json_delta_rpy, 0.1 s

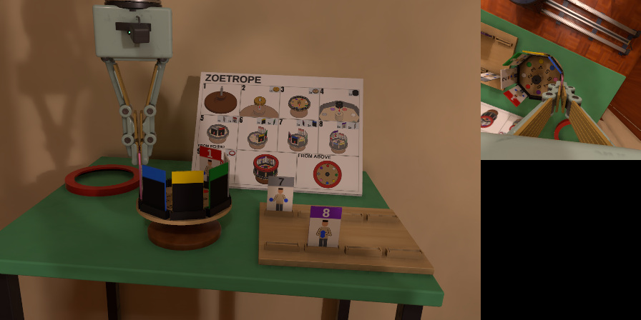R 623 636 165, 0 0 -100, -27 96 0, 1. Camera -74 413 377, 95 6 -30, 7 -100 3

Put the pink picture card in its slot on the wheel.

{"arm": {"position": {"x": -0.1, "y": 0.0, "z": -3.4}, "grip": 0.00}}
